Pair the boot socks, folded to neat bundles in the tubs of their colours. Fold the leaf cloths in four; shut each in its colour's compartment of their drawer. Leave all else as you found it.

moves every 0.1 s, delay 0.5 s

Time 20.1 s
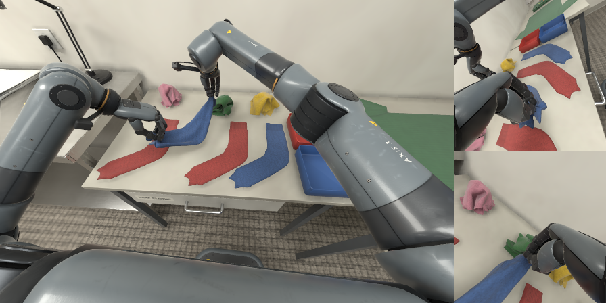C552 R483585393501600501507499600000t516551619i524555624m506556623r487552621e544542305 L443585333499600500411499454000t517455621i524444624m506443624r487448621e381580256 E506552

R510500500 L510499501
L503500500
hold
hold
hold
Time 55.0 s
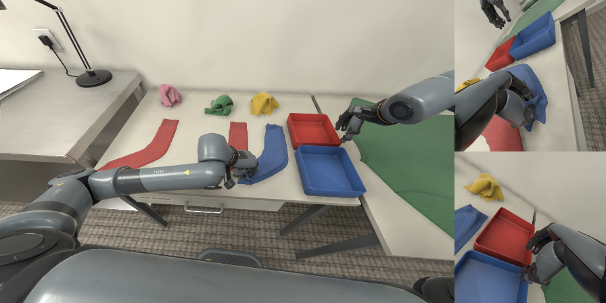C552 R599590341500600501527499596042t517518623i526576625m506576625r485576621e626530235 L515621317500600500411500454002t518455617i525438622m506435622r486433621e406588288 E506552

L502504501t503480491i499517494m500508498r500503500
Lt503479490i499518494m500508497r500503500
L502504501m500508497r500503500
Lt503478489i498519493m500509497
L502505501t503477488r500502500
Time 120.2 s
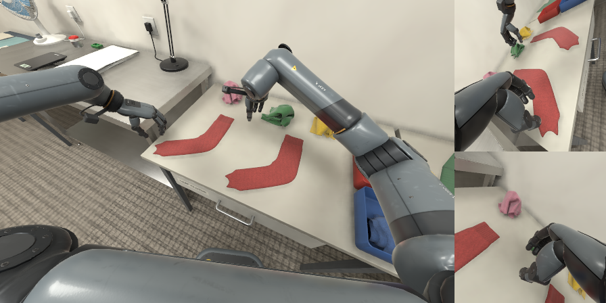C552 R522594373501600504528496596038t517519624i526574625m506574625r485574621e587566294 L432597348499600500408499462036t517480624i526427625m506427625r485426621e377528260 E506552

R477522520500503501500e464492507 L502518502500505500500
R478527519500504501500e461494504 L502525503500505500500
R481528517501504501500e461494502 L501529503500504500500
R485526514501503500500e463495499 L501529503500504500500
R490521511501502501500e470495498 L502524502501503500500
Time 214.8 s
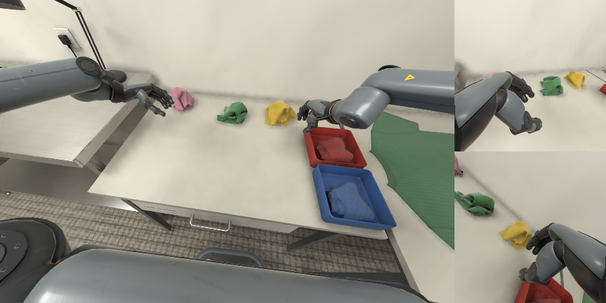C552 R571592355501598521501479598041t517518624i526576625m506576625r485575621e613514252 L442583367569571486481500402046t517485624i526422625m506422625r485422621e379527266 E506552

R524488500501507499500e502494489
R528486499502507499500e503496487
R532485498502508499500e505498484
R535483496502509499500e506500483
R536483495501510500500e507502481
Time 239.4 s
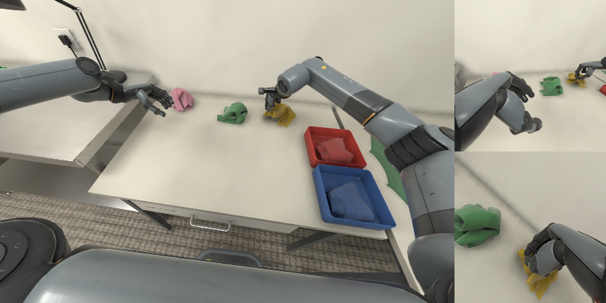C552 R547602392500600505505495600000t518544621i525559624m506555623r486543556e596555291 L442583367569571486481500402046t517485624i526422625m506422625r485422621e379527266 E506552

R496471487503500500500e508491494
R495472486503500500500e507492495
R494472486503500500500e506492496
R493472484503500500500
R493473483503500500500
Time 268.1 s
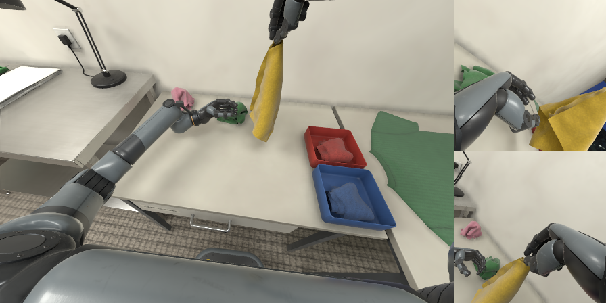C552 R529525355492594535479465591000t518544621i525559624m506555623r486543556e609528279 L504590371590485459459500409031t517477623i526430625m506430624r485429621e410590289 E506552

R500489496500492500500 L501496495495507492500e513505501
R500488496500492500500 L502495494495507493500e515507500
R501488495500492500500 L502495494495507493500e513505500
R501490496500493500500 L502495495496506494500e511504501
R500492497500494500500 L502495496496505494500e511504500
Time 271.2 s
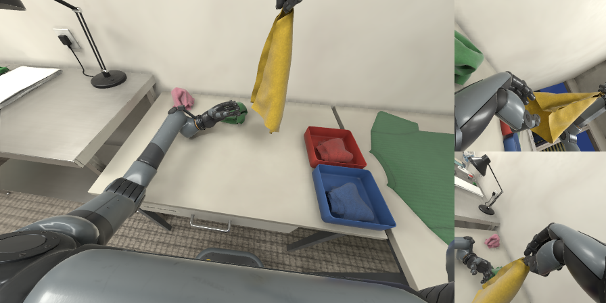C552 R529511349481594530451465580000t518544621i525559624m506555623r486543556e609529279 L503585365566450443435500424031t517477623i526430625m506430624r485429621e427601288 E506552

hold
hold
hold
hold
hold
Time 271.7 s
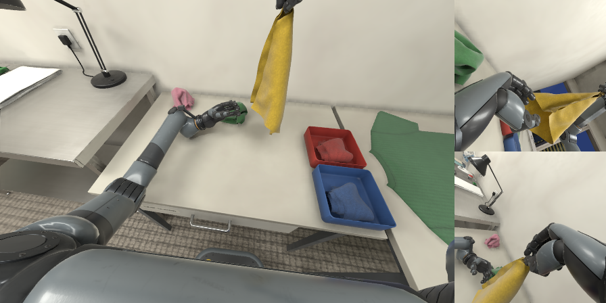C552 R529511349481594530451465580000t518544621i525559624m506555623r486543556e609529279 L503585365566450443435500424031t517477623i526430625m506430624r485429621e428601288 E506552

hold
hold
hold
hold
hold
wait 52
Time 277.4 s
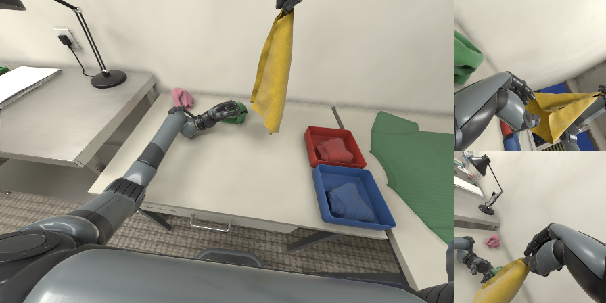C552 R529511349481594530451465580000t518544621i525559624m506555623r486543556e609529279 L503585365566450443435500424031t517477623i526430625m506430624r485429621e428601288 E506552

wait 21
L504500496500502499500
L509499492499503499500
L514498489499504499500
L516498487498505498500
L517498486498506498500
L516497487498506498500i500501500
L515496488499506498500
L514495489499505498500
L513495489498505499500
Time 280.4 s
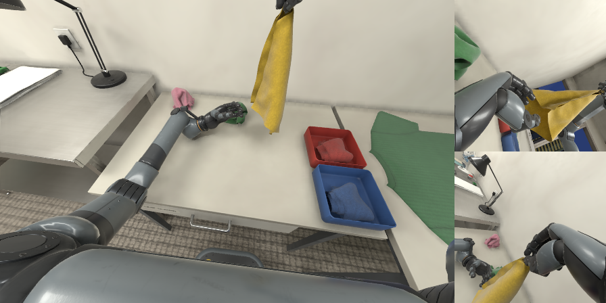C552 R529511349481594530451465580000t518544621i525559624m506555623r486543556e609529279 L506584362563449441432500427031t517477623i526430625m506430624r485429621e429601288 E506552

L513494489498506499500r500501500
L512492489499505499500t500499500m500501500
L511489490499503499500
L508487492
L506484493
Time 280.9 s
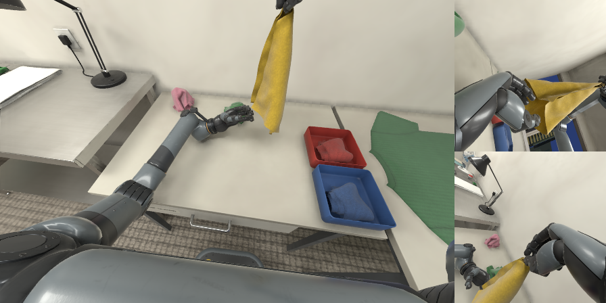C552 R529511349481594530451465580000t518544621i525559624m506555623r486543556e609529279 L515582355554445437424501435030t517477623i526430625m506430624r485429621e433603287 E506552

L504484496e494498501
L502485499
L500487500
L500490500
hold
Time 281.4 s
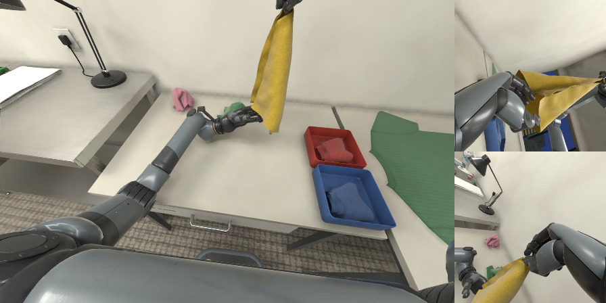C552 R529511349481594530451465580000t518544621i525559624m506555623r486543556e609529279 L520577349549442434420501440029t517476623i526430625m506430624r485430621e434604287 E506552

L500498500
hold
hold
hold
hold
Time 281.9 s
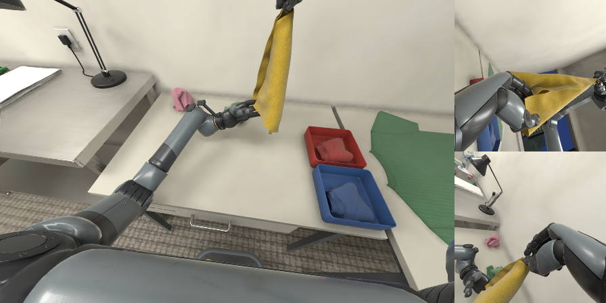C552 R529511349481594530451465580000t518544621i525559624m506555623r486543556e609529279 L522570348549442435420500440029t517476623i526430625m506431624r485430621e432603287 E506552

hold
hold
hold
hold
hold
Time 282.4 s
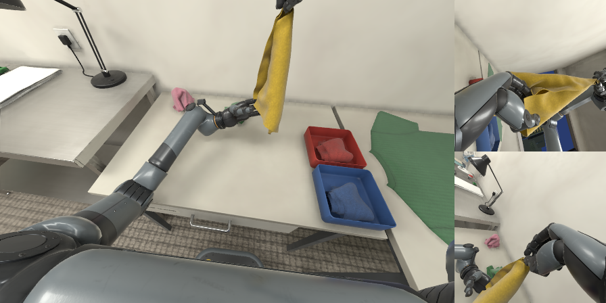C552 R529511349481594530451465580000t518544621i525559624m506555623r486543556e609529279 L522570348549442435420501440029t517476623i526430625m506431624r485430621e432603287 E506552

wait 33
Lt500501500i500501500r500501500
Lt500499500m500501500r500504500
Lt501491499i500506499m500502500r501506500
L500499500t500498500i500503500r500502500
Lt500495499i500504499r500503500
Lt501484495i499510497m500506498r500504500
Lt500498500i500502500m500501500r500501500
Lt501493498i500505499m500503499r500503500
Lt499508503i500497502m500500501r500500499
L500499500t500501500i500500501r500503500
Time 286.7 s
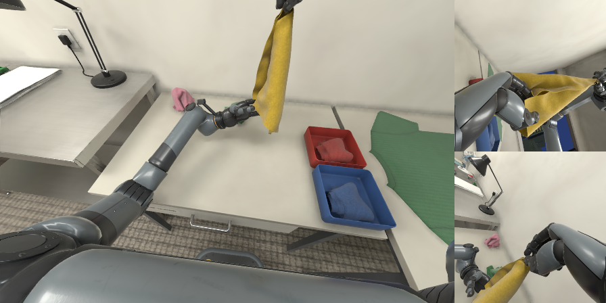C552 R529511349481594530451465580000t518544621i525559624m506555623r486543556e609529279 L522569348549442435420501440022t517472623i525435625m506432624r486435621e432603287 E506552

Lt501488496i499507498m500504499
Lt500503501i500499500m500500501r500499500
L500500500t500494499i500504499m500502500r500503500
Lt499507503i500498501m500500501r500502500
L500499501i500498500r500503500
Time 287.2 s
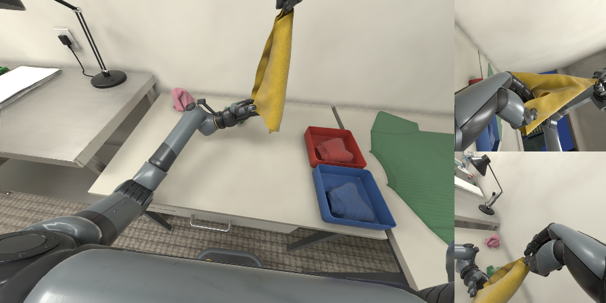C552 R529511349481594530451465580000t518544621i525559624m506555623r486543556e609529279 L522569348549442435420501440012t517466622i525439624m506436624r486438621e432603287 E506552

Lt501490497i500505498m500504499r500503500
Lt500500501i500500501m500502500r500499500
Lt500496499i500501500r500501500
Lt502487495i499506498m500504499r500502500
Lt504472486i499515493m500509496r500503500
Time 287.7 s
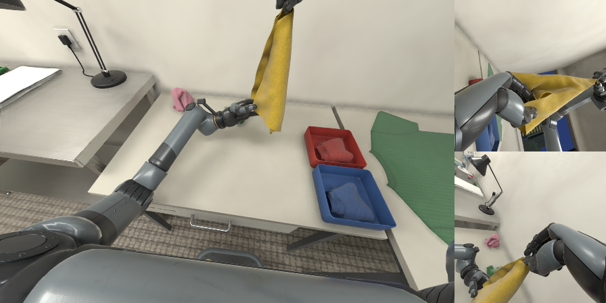C552 R529511349481594530451465580000t518544621i525559624m506555623r486543556e609529279 L522569349549442435420500440007t517463622i524442624m506438624r486441621e432602288 E506552

Lt504472485i499516493m500510496
L500499500
Li499517493r500501500
Lt505475486m500508497r500502500
Lt505474486i499518492
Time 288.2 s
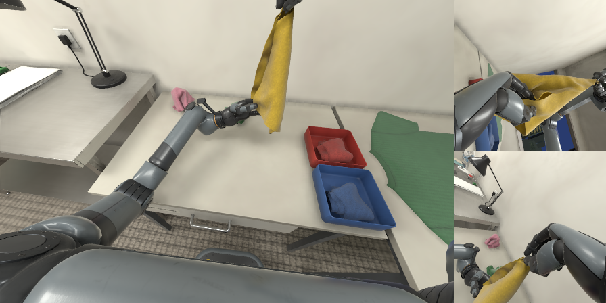C552 R529511349481594530451465580000t518544621i525559624m506555623r486543556e609529279 L522569349549442435420501440000t517457621i524444623m506442624r487444621e432602288 E506552

hold
Lr500501500
Li498519492m500509497
Lt505473485m500509496
Lr500501500
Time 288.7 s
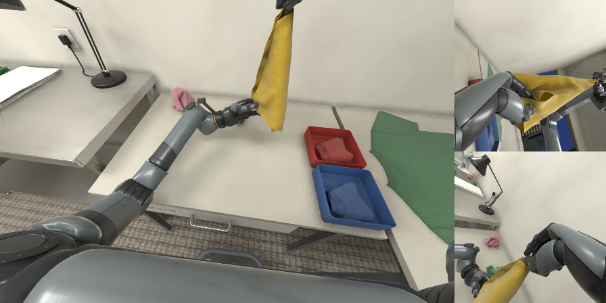C552 R529511349481594530451465580000t518544621i525559624m506555623r486543556e609529279 L522569349549442435420501440000t516455620i524444624m506444623r487446621e432602288 E506552

Lm500509496
hold
hold
Lt505472485
hold
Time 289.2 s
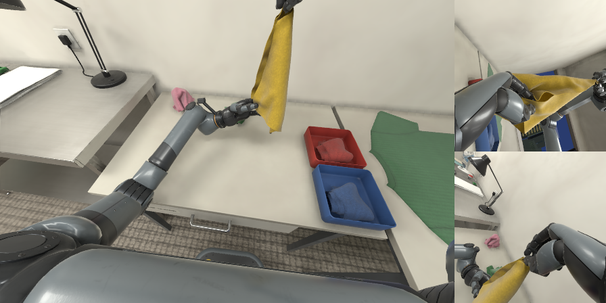C552 R529511349481594530451465580000t518544621i525559624m506555623r486543556e609529279 L522569349549442435420501440000t516455621i524444624m506444624r487447621e432602288 E506552

Li498519491r500501500
Lm500510496
hold
Li498520491
hold
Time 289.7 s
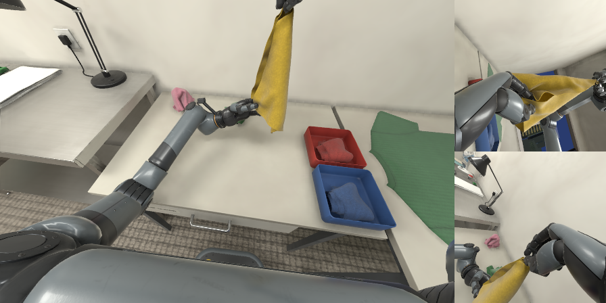C552 R529511349481594530451465580000t518544621i525559624m506555623r486543556e609529279 L522569349549442435420501440000t516455621i524444624m506444624r487448621e432602288 E506552

Lt505472484
hold
hold
hold
hold
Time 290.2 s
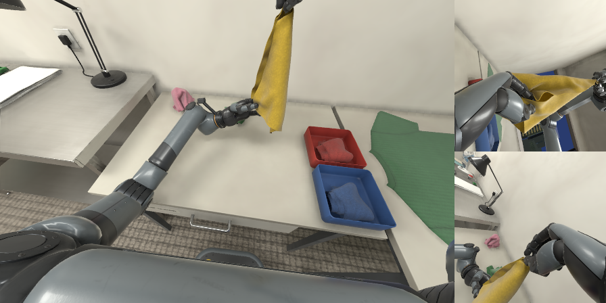C552 R529511349481594530451465580000t518544621i525559624m506555623r486543556e609529279 L522569349549442435420501440000t516455621i524444624m506444624r487449621e432602288 E506552

hold
hold
hold
hold
hold
hold
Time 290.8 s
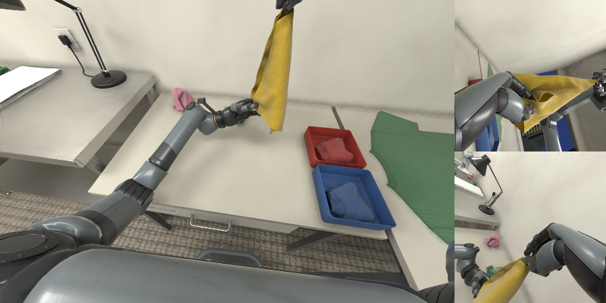C552 R529511349481594530451465580000t518544621i525559624m506555623r486543556e609529279 L522569349549442435420501440000t516455621i524444624m506444624r487449621e432602288 E506552

hold
hold
hold
hold
hold
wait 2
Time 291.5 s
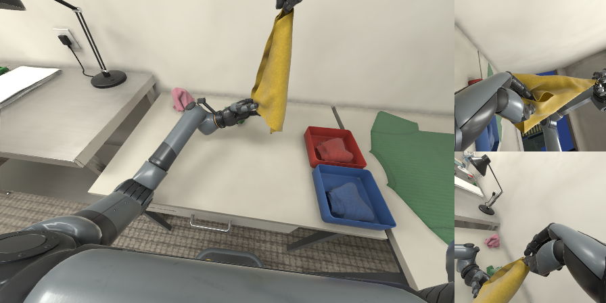C552 R529511349481594530451465580000t518544621i525559624m506555623r486543556e609529279 L522569349549442435420501440000t516455621i524444624m506444624r487449621e432602288 E506552

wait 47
R500502499500501500500 L496499500503498502500
R501505497500503500500 L492499500506496504500
R502508496499505501500 L487498499509494506500
R503509495499505501500 L483497499510493507500
R503510495499506501500 L482497500511493508500
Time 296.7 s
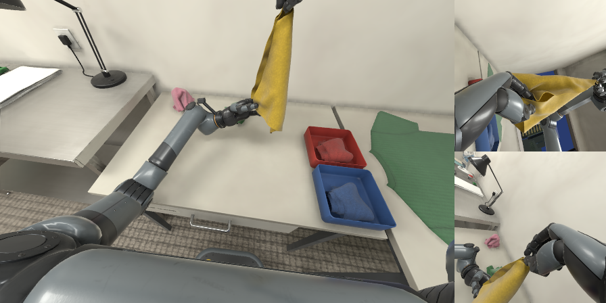C552 R529511349481594530451465580000t518544621i525559624m506555623r486543556e609529279 L522569349549442435420501440000t516455621i524444624m506444624r487449621e432602288 E506552

R502511495500506501500 L484497500511493509500
R502511495500506501500 L484496499512493509500
R503510495499506501500 L484496499512492508500m500510495
R503510496499506501500 L485496499512492508500
R502511496499506501500 L485496499511493508500e477489495
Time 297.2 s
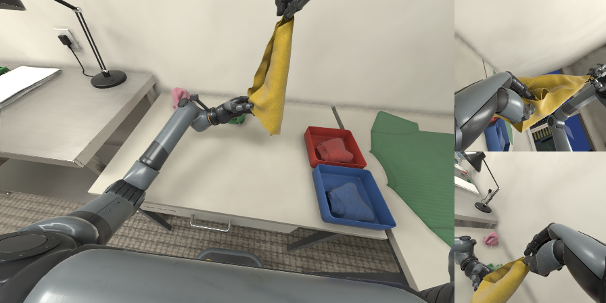C552 R530514348482594530456465583000t518544621i525559624m506555623r486543556e611530277 L517568349559455433425502434000t516455621i524444624m506444624r487449621e426601287 E506552

R503511495499506501500 L486496498511493508500
R503511495500506501500 L486496498512493509500
R503512496500506502500 L487495499512493509500
R504512496499507501500 L488494499511492508500
R504511496499506501500 L488495499511492508500
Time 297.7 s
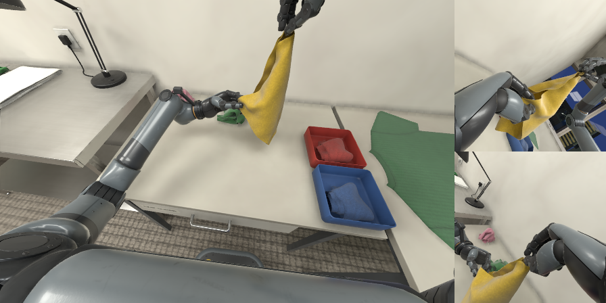C552 R532520346484594531467465588000t518544621i525559624m506555623r486543556e614530273 L509568349573480435435506424000t516455621i524444624m506444624r487449621e414598284 E506552

R503511496499506501500 L488496499511493508500
R503512496500506501500 L489495498510493509500
R503512496500506501500 L491494498509492511500
R503511496500505501500 L491494498508492512500
R503512497500505501500 L491493498508493512500
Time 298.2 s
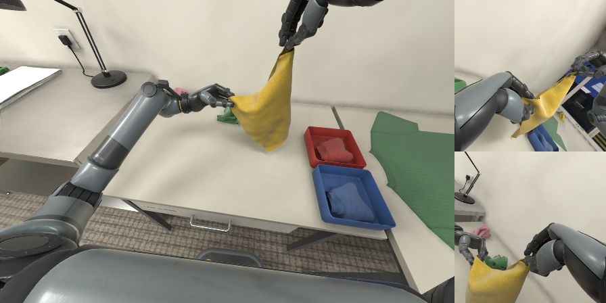C552 R533526343485594532479465591000t518544621i525559624m506555623r486543556e616531269 L502566349583506444444513418000t516455621i524444624m506444624r487449621e403592281 E506552

R503512497500505501500 L491493498508493512500
R503512497500505502500 L491492499508492511500
R503512496500505502500 L492492498508492511500
R504512496500505501500 L492492498508492512500
R504512497500506501500 L493491498508492512500e486467494
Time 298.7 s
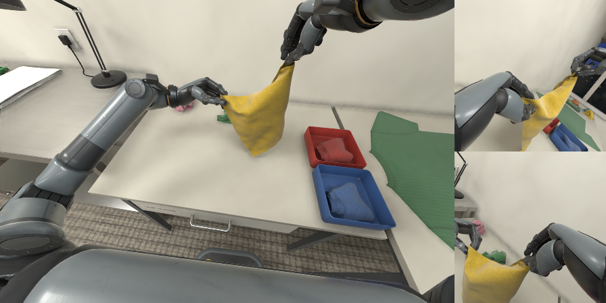C552 R535532341487593533489465593000t518544621i525559624m506555623r486543556e618531265 L496564348586531460453519414000t516455621i524444624m506444624r487449621e392583277 E506552

R503512497499506501500 L494490498508493511500e489471494
R503513497500505501500 L494489498508493511500
R503513497500505501500 L494489498508492511500
R503514497500505501500 L494490498508492512500
R503513497500505501500 L495490498507492512500
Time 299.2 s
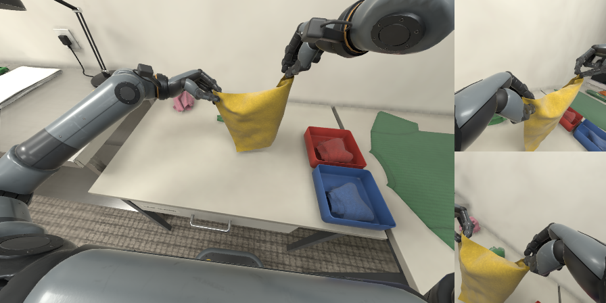C552 R537539340487593535499465594000t518544621i525559624m506555623r486543556e620531262 L491561348581554479462523411000t516455621i524444624m506444624r487449621e383569274 E506552

R504512498500505501500 L496491498507493510500
R503510499500504501500 L497492499506494509500
R502508499500503501500 L498494499505496507500
R501506499500502501500 L498495499504497505500
L499497499502498503500
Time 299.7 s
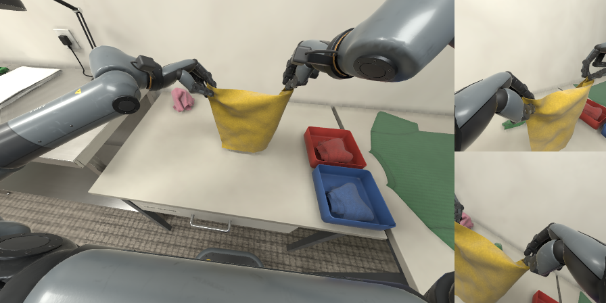C552 R538546338489593536509465593000t518544621i525559624m506555623r486543556e620532261 L487556348569572499469529409000t516454621i524444624m506444624r487449621e379556271 E506552

R500500500500501500500
hold
hold
hold
R501500499
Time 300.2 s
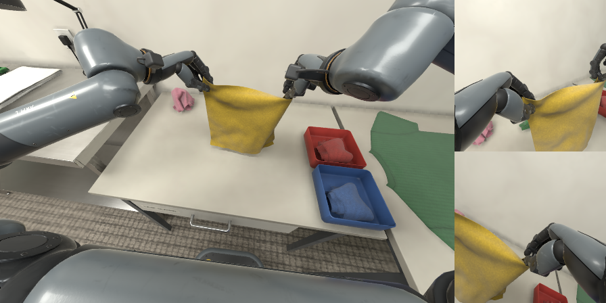C552 R540552337489592537516465592000t518544621i525559624m506555623r486543556e621533260 L485553348557581514473534410000t516454621i524444625m506444624r487449621e378551271 E506552

hold
hold
hold
hold
hold
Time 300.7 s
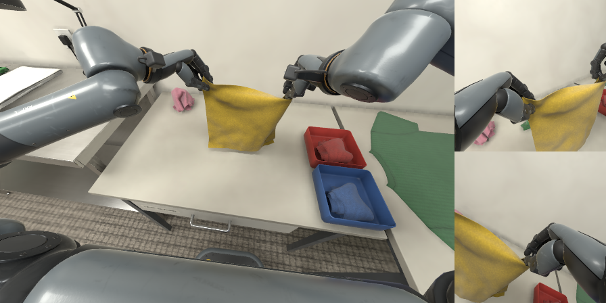C552 R540552338489592537517465592000t518544621i525559624m506555623r486543556e621533260 L485552348556581515474534410000t516454621i524444625m506444624r487449621e378551271 E506552

hold
hold
hold
hold
hold
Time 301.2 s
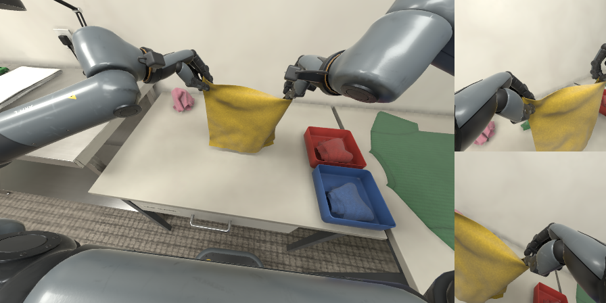C552 R540552337489592537517465592000t518544621i525559624m506555623r486543556e621533260 L485552348556581515474534410000t516454621i524444625m506444624r487449621e378551271 E506552

hold
hold
hold
hold
hold
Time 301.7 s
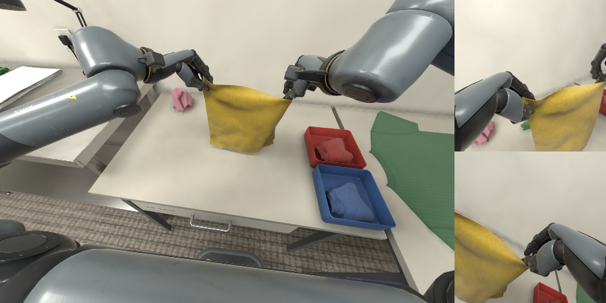C552 R540552337489592537517465592000t518544621i525559624m506555623r486543556e621533260 L485552348556581515474534410000t516454621i524444625m506444624r487449621e378551272 E506552

hold
hold
hold
hold
hold
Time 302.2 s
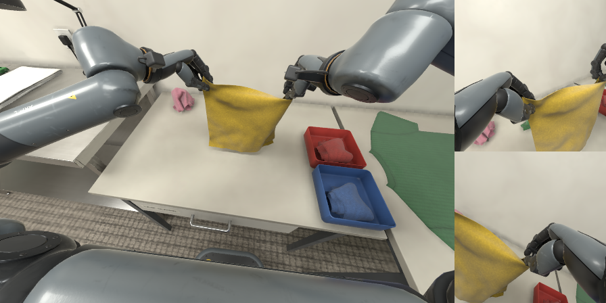C552 R540552337489592537517465592000t518544621i525559624m506555623r486543556e621533260 L485552348556581515474534410000t516454621i524444625m506444624r487449621e378551272 E506552

hold
hold
hold
hold
hold
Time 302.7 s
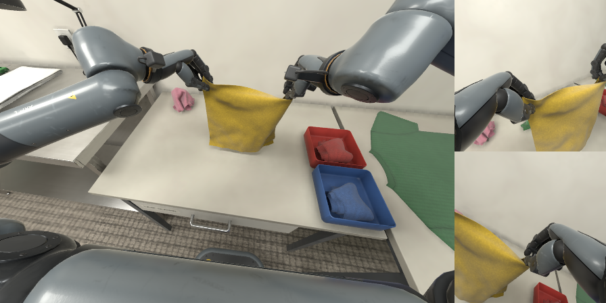C552 R540552337489592537517465592000t518544621i525559624m506555623r486543556e621533260 L485552348556581515474534410000t516454621i524444625m506444624r487449621e378551272 E506552

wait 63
B495500500
B483500500
L499499498 B467500500
B454500500
B447500500
B446500500
B452500500
B463500500
B478500500
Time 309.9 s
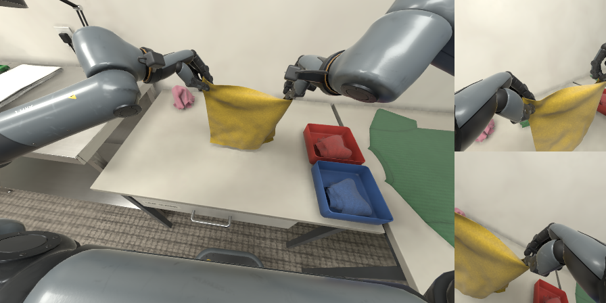C552 R540552337489593536517466592000t518544621i525559624m506555623r486543556e621533258 L485553348556582514474533410000t516454621i524444625m506444624r487449621e378550269 E506552

hold
hold
hold
hold
hold
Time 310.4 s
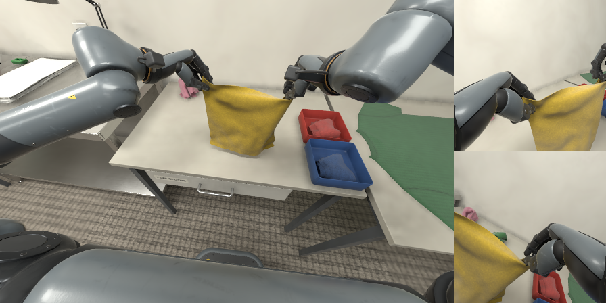C552 R540551338489592537517465592000t518544621i525559624m506555623r486543556e621533261 L485552348556581515474535410000t516454621i524444625m506444624r487449621e378551272 E506552

hold
hold
hold
hold
hold
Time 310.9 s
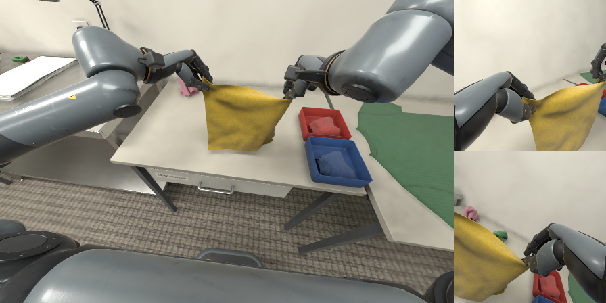C552 R540552337489592537517465592000t518544621i525559624m506555623r486543556e621533259 L485552348556582514474534410000t516454621i524444625m506444624r487449621e378551271 E506552

hold
hold
hold
hold
hold
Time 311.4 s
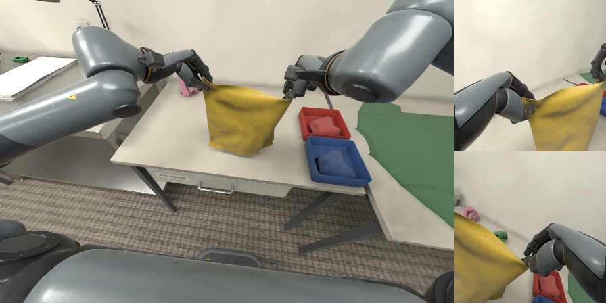C552 R540552337489592537517465592000t518544621i525559624m506555623r486543556e621533260 L485552348556581514474534410000t516454621i524444625m506444624r487449621e378551271 E506552

hold
hold
hold
hold
hold
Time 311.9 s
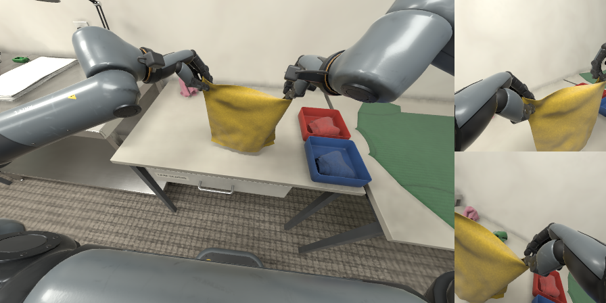C552 R540552337489592537517465592000t518544621i525559624m506555623r486543556e621533260 L485552348556581514474534410000t516454621i524444625m506444624r487449621e378551271 E506552

hold
hold
hold
hold
hold
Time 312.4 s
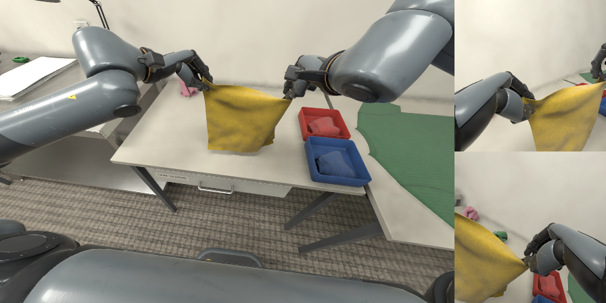C552 R540552337489592537517465592000t518544621i525559624m506555623r486543556e621533260 L485552348556581515474534410000t516454621i524444625m506444624r487449621e378551271 E506552

hold
hold
hold
hold
hold
